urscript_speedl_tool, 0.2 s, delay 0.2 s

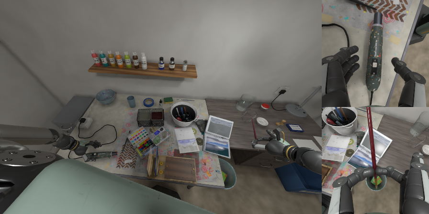R 526 587 271, -10 72 69, 95 -13 28, 1, tips 0 -11 129, 23 87 142, 0 8 131, -23 79 145. L -456 797 273, 38 92 4, 12 0 -99, 75, tips 0 47 145, 23 -45 147, 0 -45 147, -23 -45 147. Base. Head 17 49. Camera 880, 0 75 66, 100 0 0

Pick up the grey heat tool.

speedl(in_tool([0.000, 0.000, 0.000, 0.00, 0.00, 0.00]), a=5) # right
rq_move(254) # right
set_thumb([0.000, 0.000, 0.000]) # right
set_index([0.000, 0.000, 0.000]) # right
set_middle([0.000, 0.000, 0.000]) # right
set_ring([0.000, 0.000, 0.000]) # right
speedl(in_tool([-0.027, -0.004, 0.069, 0.00, 0.00, 0.00]), a=5) # left
rq_move(103) # left
set_thumb([0.000, 0.000, 0.000]) # left
set_index([0.000, 0.000, 0.000]) # left
set_middle([0.000, 0.000, 0.000]) # left
set_ring([0.000, 0.000, 0.000]) # left
set_base([0.000, 0.000, 0.00])
set_head([0.00, 0.00])
